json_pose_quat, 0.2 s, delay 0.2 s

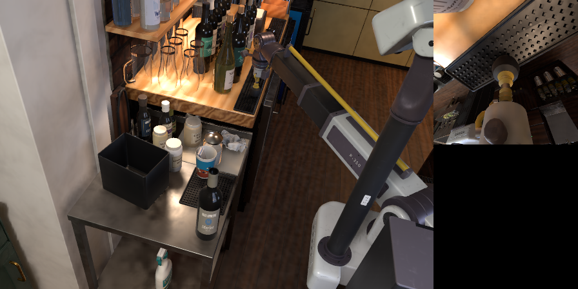R 596 519 268, 0 0 -100, 93 -36 0, 0. Camera -696 399 1046, 75 15 -65, 27 -96 9
{"arm": {"position": [0.596, 0.519, 0.268], "rotation": [0.001, -0.825, -0.564, 0.000], "gripper": 0.000}}

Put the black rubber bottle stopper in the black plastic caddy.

{"arm": {"position": [0.596, 0.519, 0.300]}}
